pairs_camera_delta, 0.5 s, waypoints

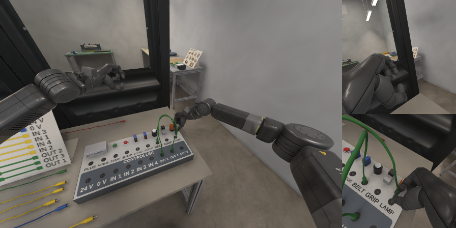R 32 85 651, -29 86 41, -57 -50 65, 0, tips 15 38 125, 17 55 126, 6 45 63, -10 42 56, -22 41 51. L -203 -140 499, 51 20 83, 7 96 -27, 12, tips 17 -28 106, 17 -66 108, 6 -44 74, -10 -40 66, -21 -40 59. Base. Head 0 34. Camera 1382, 0 -79 -61

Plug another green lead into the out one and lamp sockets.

R: position x=+1 y=+7 z=+7 rotation rx=+0.5 ry=-0.9 rz=+1.1 thumb thumb_x=+1 thumb_y=+12 thumb_z=-4 index index_x=+2 index_y=-12 index_z=-4 middle middle_x=+0 middle_y=+0 middle_z=+0 ring ring_x=-1 ring_y=+0 ring_z=+1 little little_x=+1 little_y=-1 little_z=+1 | L: position x=+0 y=+0 z=-1 thumb thumb_x=+0 thumb_y=+0 thumb_z=+0 index index_x=+0 index_y=+0 index_z=+0 middle middle_x=+0 middle_y=+0 middle_z=+0 ring ring_x=+0 ring_y=+0 ring_z=+0 little little_x=-1 little_y=+0 little_z=-1 | base forward=+0 left=+0 turn_left=+0.0 | head pan=-0.1 tilt=+0.0
